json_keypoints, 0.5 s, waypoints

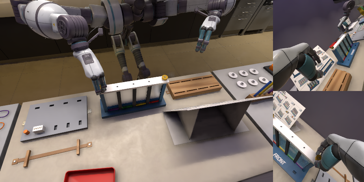R 700 -436 198, 3 1 -100, 100 5 3, 20, tips 21 36 153, 30 77 154, 6 76 155. L 682 124 243, 32 -32 -89, -62 64 -45, 31, tips 21 -32 153, 30 -83 155, 6 -84 155. Camera 1136 -459 669, -57 27 -78, 40 91 2
{"right": {"points": [696.5, -437.1, 317.7, 679.6, -437.0, 197.2, 719.8, -435.1, 198.2], "thumb": [20.6, 36.2, 152.8], "index": [29.8, 77.4, 154.2], "middle": [5.5, 76.2, 154.5]}, "left": {"points": [643.5, 162.3, 350.4, 665.8, 139.9, 231.9, 697.4, 107.1, 255.0], "thumb": [21.2, -32.0, 153.1], "index": [30.1, -83.2, 154.5], "middle": [5.9, -83.7, 154.7]}}

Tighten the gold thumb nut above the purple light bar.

{"right": {"points": [699.8, -433.2, 318.8, 692.7, -426.5, 198.6, 711.6, -443.6, 199.2], "thumb": [23.1, 47.4, 149.9], "index": [29.3, 70.8, 152.1], "middle": [6.2, 71.4, 152.9]}, "left": {"points": [643.3, 163.3, 350.6, 665.6, 140.9, 232.0, 697.2, 108.2, 255.2], "thumb": [21.4, -31.9, 153.2], "index": [30.1, -83.3, 154.5], "middle": [5.9, -83.5, 154.7]}}
